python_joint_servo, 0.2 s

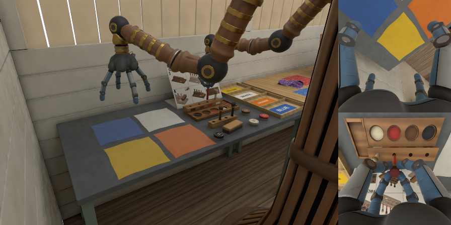R joints -7 28 -7 64 3 -92 -31, 729 -110 178, -1 0 -100, 71 70 -1, 22, tips 0 -21 178, 21 -1 179, 0 20 179, -21 0 179. L joints 25 16 7 99 -2 -114 57, 559 526 298, 0 0 -100, 0 -100 0, 195, tips 0 110 179, 110 0 179, 0 -110 179, -110 0 179. Torso joints 693. Base. Camera -364 844 640, 78 -46 -42, -51 -86 -1
right.servo_j([-0.125, 0.486, -0.123, 1.114, 0.057, -1.601, -0.539])
right.gripper.move(0.022)
right.move_thumb(0.000, -0.021, 0.178)
right.move_index(0.021, -0.001, 0.179)
right.move_middle(0.000, 0.020, 0.179)
right.move_ring(-0.021, 0.000, 0.179)
left.servo_j([0.438, 0.271, 0.125, 1.729, -0.035, -1.996, 0.998])
left.gripper.move(0.195)
left.move_thumb(0.000, 0.110, 0.179)
left.move_index(0.110, 0.000, 0.179)
left.move_middle(0.000, -0.110, 0.179)
left.move_ring(-0.110, 0.000, 0.179)
torso.move(0.693)
base.move(0.000, 0.000, 0.000)

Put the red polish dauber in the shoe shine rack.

right.servo_j([-0.126, 0.482, -0.124, 1.098, 0.054, -1.573, -0.537])
right.gripper.move(0.007)
right.move_thumb(0.000, -0.011, 0.173)
right.move_index(0.006, -0.001, 0.171)
right.move_middle(0.000, 0.005, 0.171)
right.move_ring(-0.006, 0.001, 0.171)
